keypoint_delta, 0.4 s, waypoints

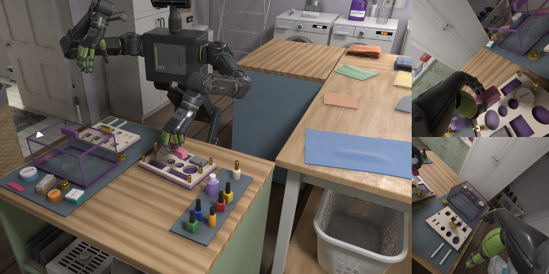R -414 411 1262, 0 100 0, -32 0 -95, 96, tips 15 -12 123, 21 106 124, 4 106 125, -13 107 122, -28 104 102. L -97 585 945, -1 100 0, 65 0 76, 20, tips 15 -29 124, 23 -64 125, 7 -64 125, -10 -42 56, -22 -42 51. Base. Camera 698, 0 50 87, 100 -1 0

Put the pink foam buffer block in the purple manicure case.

R500500500 L510543479490501489513501508t502482494i499509497m499509497r500500500l501501501
